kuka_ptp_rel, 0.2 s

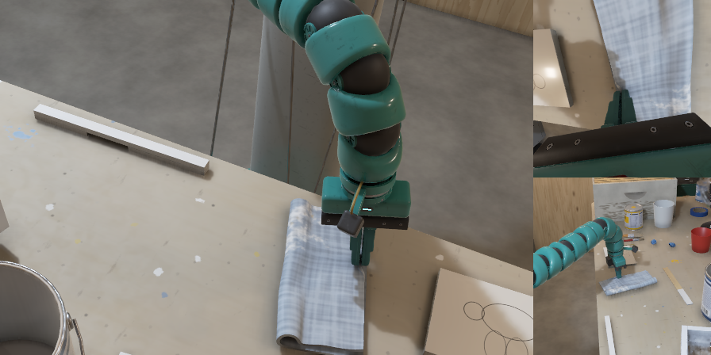R joints -16 28 -18 3 -1 -29 35, 629 307 28, 7 15 -99, 28 -95 -12, 2. Torso joints 757. Camera 1214 348 745, -66 -22 -72, -39 92 8

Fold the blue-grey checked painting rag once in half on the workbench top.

PTP_REL {A1 -0.16, A2 0.04, A3 0.11, A4 -0.04, A5 0.09, A6 0.00, A7 -0.01}
GRIP(22.3)
